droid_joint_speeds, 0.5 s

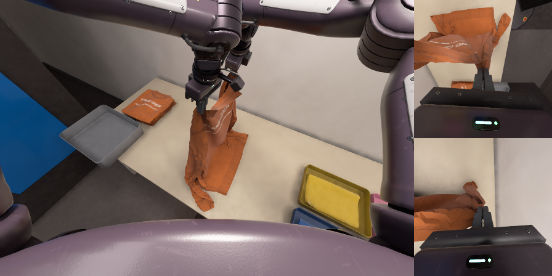R joints 119 8 -126 61 -63 20 -97, 694 -117 498, 40 -5 -91, 80 -46 38, 2. L joints 135 3 -122 92 -67 40 47, 478 14 498, 7 12 -99, -81 58 1, 2. Torso joints 940. Base. Head 0 55. Camera 121 -5 842, 57 0 -82, 0 -100 0

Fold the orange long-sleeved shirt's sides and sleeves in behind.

[0.00, 0.00, 0.00, 0.00, 0.00, 0.00, 0.00, 1.00, 0.00, 0.00, 0.00, 0.00, 0.00, 0.00, 0.00, 0.99, 0.000, -0.001, -0.001, 0.000, 0.00, 0.00]
